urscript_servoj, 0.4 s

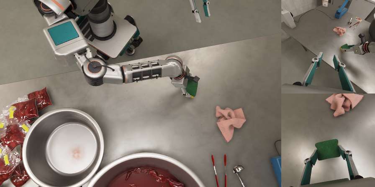R joints 98 26 -100 73 -118 67 13, 779 -157 39, 44 16 -88, 35 -94 0, 78. L joints 102 32 -71 108 -145 104 22, 646 95 274, 63 -22 -74, -33 -94 0, 43. Torso joints 239. Camera 749 -588 1219, -14 21 -97, 83 55 0
servoj([1.7134, 0.4526, -1.7489, 1.2746, -2.0558, 1.1758, 0.2267]) # right
rq_move(117) # right
servoj([1.7820, 0.5553, -1.2372, 1.8807, -2.5308, 1.8151, 0.3867]) # left
rq_move(179) # left
set_torso([0.239])

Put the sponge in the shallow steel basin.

servoj([1.8812, 0.7409, -1.7925, 1.6079, -2.1078, 1.2883, 0.3584]) # right
rq_move(119) # right
servoj([1.7802, 0.5546, -1.2383, 1.8806, -2.5321, 1.8142, 0.3877]) # left
set_torso([0.240])
